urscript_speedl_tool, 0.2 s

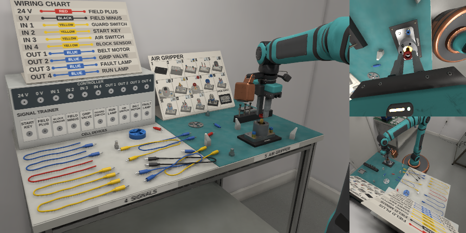R 341 379 1062, 0 100 0, 51 0 -86, 23. Base. Camera 485, 1 35 94, 100 -2 0

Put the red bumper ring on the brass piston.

speedl(in_tool([0.000, 0.001, 0.019, 0.05, -0.02, 0.04]), a=5)
rq_move(228)
set_base([0.000, 0.000, 0.00])
